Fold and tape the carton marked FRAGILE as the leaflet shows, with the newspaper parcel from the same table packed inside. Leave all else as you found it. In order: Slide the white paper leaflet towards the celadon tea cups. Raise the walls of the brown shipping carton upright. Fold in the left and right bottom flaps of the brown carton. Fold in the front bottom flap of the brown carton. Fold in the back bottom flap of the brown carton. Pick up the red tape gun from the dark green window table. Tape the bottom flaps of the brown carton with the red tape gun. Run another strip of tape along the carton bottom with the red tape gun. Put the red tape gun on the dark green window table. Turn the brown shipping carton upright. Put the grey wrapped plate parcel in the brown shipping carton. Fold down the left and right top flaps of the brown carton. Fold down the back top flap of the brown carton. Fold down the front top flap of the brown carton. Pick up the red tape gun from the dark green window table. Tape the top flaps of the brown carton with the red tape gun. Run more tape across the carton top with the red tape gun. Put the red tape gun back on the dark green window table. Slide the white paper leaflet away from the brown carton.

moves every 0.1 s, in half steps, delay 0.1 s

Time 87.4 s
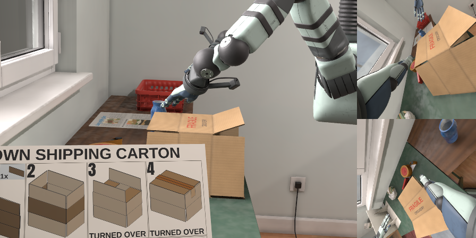C513 R517552693465495407463593509025t547587563i522621581m503629586r485621581e601490739 L505576583494599510548512413025t547413562i522379581m504372586r486380585e567488568

hold
hold
hold
hold
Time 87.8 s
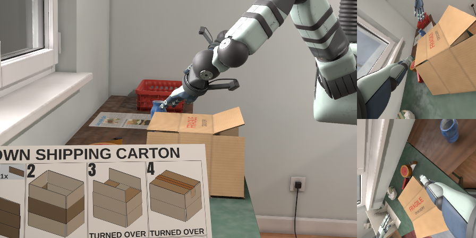C513 R516552693465495407463593509025t547587563i522621581m503629586r485621581e601491739 L505576583494599511548512413025t547413562i522379581m504372586r486380585e567488568

hold
Lr499496495
Lt509507504i499504505m500501502
Lt519528517i498512512m500510509r500502501
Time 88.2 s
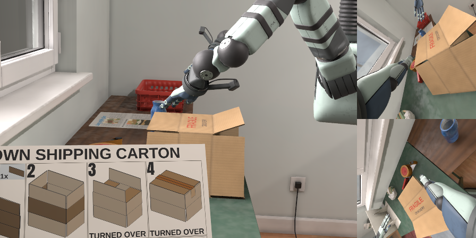C513 R516552693465495407463593509025t547587563i522621581m503629586r485621581e601491739 L505576583494599511548512413025t548414563i522380582m504371586r485379583e567488568

Lt512553532i496520517m500523516r502514512
Lt484572537i496526517m500534516r503521516
Lt451574526m499526511r503524513
Li499512506m500517504r502516506
